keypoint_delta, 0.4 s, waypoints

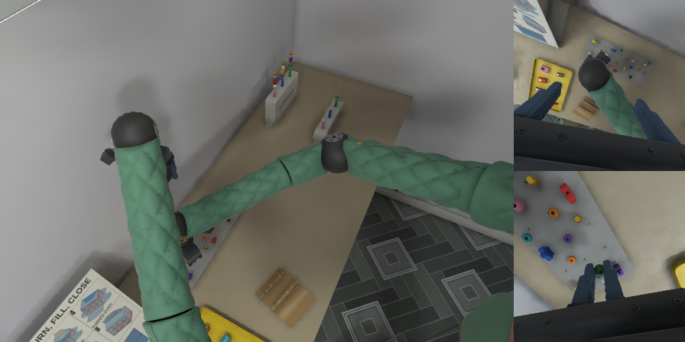R -239 1059 450, 0 100 0, 67 0 -74, 14. L -247 702 465, 0 100 0, 33 0 94, 110. Base. Camera 1123, -2 80 60, 100 2 0

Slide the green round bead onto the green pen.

R597476600502500496499500505 L500500501501499499501500499 B500500500
